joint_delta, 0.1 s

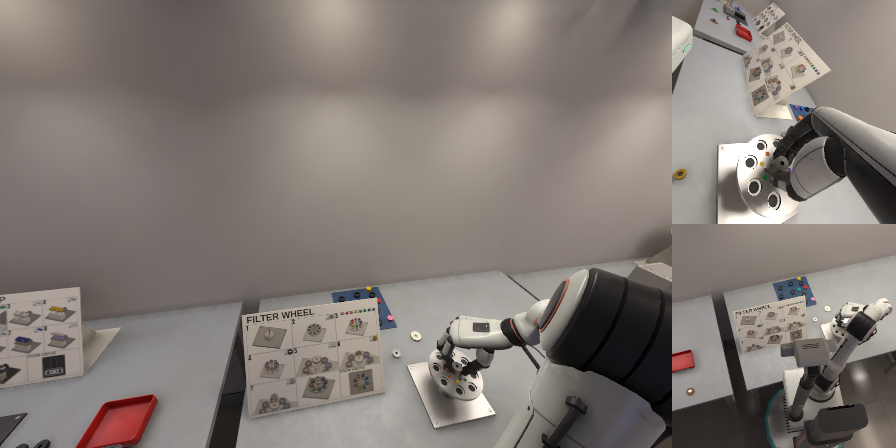R joints 49 18 115 17 80 -154, 420 -220 125, 0 5 -100, 51 86 4, 17, tips 21 44 176, 34 83 178, 9 82 178, -15 61 79, -31 59 72. Torso joints 573. Base. Camera 32 153 818, 88 -2 -47, -3 -100 0

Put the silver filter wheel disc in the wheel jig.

R500515504511482493485t501528491i497483494m499486494r500500500l501500500 B500500500
